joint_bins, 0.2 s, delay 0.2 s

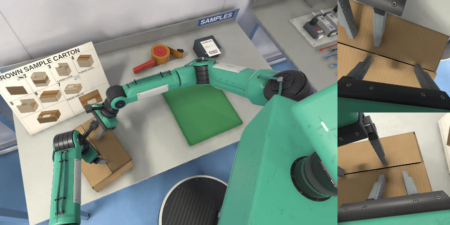R joints 43 30 -58 88 62 -54 -18, 659 -74 121, 31 54 -79, 86 -50 0, 40. L joints 65 17 -83 75 79 -75 -58, 618 2 123, -10 -22 -97, -92 39 1, 100. Torso joints 782. Base. Camera 295 192 1051, 11 -46 -88, -93 -36 7

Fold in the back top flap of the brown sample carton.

128 128 128 128 128 128 128 93 128 125 125 127 124 125 135 231 128 128 128 128
